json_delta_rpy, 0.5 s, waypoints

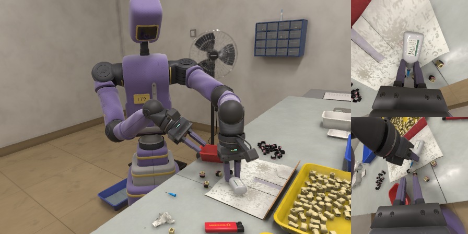R 440 142 843, 47 71 -53, 50 -71 -50, 14. L 510 216 778, 8 2 -100, 1 -100 -1, 16. Camera 1081 12 1139, -95 9 -30, 11 99 -4

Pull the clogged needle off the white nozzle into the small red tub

{"right": {"position": {"x": 0.0, "y": -0.2, "z": 0.0}}, "left": {"position": {"x": -0.1, "y": -0.5, "z": 17.0}, "rotation": {"roll": -3.6, "pitch": -0.9, "yaw": 1.9}, "grip": 0.00}}
